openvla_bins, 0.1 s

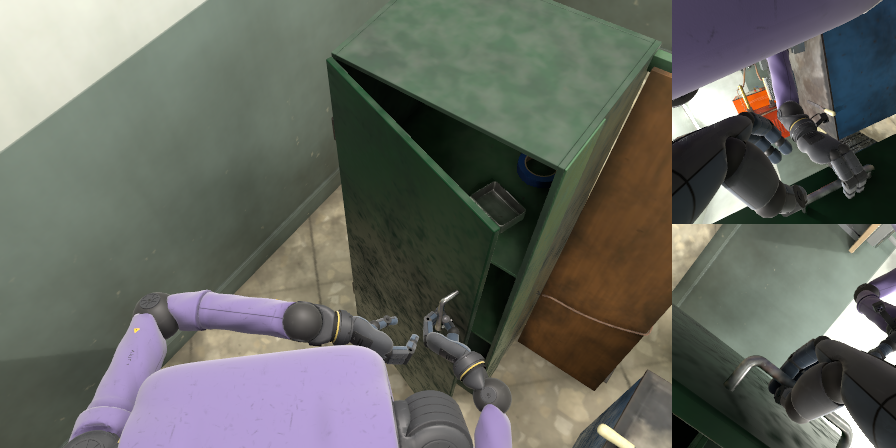R 224 192 1242, 13 -80 59, -99 -7 13, 0, tips 17 40 102, 26 43 105, 7 43 105. L 126 208 1127, 75 -25 61, -60 -65 47, 39, tips 17 -13 105, 26 -67 106, 7 -67 106. Camera 2031, -8 -54 -84

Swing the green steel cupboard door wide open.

125 129 127 129 127 126 0 128 129 127 128 128 128 128 128 128 128 128 128 128 128 128 122 128 128 128 128 128 128 128 128 128
